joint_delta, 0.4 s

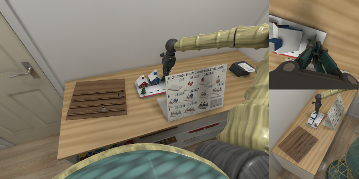R joints 122 65 34 97 100 63 32, 699 -546 99, 0 -1 -100, -13 -99 1, 2. Torso joints 745. Base. Head -24 49. Camera 122 -32 741, 61 -26 -75, -40 -92 0

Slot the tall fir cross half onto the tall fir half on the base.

R499500500498504502497515
